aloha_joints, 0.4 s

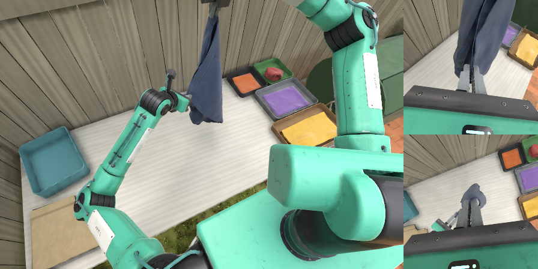R joints 117 27 -80 80 88 -104 62, 671 -146 707, 42 -7 -91, -17 -98 -1, 3. L joints 55 24 -48 108 58 -68 4, 628 -28 428, 42 -68 -60, -86 -51 -3, 6. Torso joints 811. Base. Camera 90 186 1067, 47 -25 -85, -44 -90 2
[0.966, 0.417, -0.846, 1.892, 1.007, -1.187, 0.073, 0.05, 2.041, 0.472, -1.405, 1.405, 1.530, -1.807, 1.090, 0.03, 0.811, 0.000, 0.000, 0.000]

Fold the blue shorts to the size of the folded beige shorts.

[1.056, 0.449, -0.846, 1.834, 1.134, -1.291, -0.037, 0.02, 2.068, 0.449, -1.474, 1.330, 1.573, -1.824, 1.191, 0.01, 0.810, 0.000, 0.000, 0.000]
